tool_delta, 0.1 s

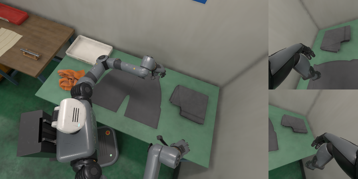R 291 852 68, 0 100 -1, 93 0 38, 57, tips 17 10 124, 27 83 125, 6 84 125, -16 81 121. L 234 894 546, -1 100 0, -92 -1 -39, 57, tips 17 -10 124, 27 -83 125, 6 -84 125, -16 -80 121. Base. Camera 1162, 7 90 44, 100 -8 0

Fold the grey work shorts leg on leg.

R532507519499501491493t500503500i500496500m500496500r500497500 L483479517501500490493t500497500i500504500m500504500r500502500 B500500500
